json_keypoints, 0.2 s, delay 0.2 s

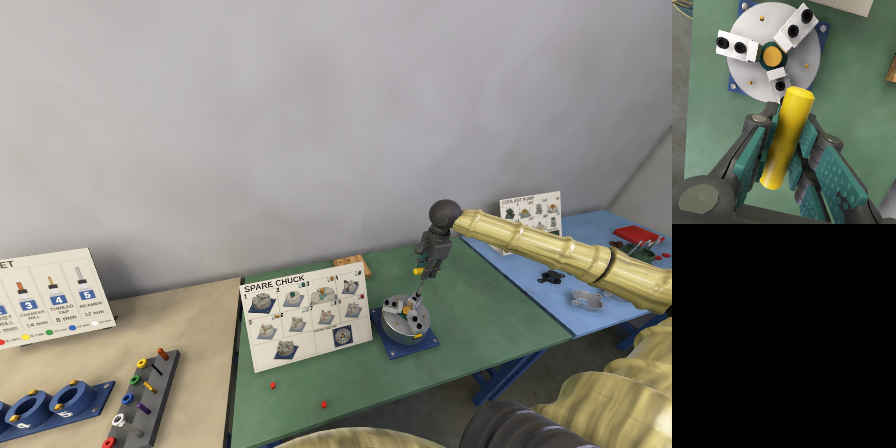R 513 -543 257, 0 1 -100, 98 -19 -1, 20. Base. Camera 131 -36 834, 76 -33 -57, -40 -92 0
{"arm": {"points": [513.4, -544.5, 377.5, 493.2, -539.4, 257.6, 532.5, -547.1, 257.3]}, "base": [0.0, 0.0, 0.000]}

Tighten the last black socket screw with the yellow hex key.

{"arm": {"points": [511.6, -542.8, 377.8, 506.2, -532.9, 257.9, 516.4, -550.1, 257.7]}, "base": [-0.1, 0.0, 0.000]}
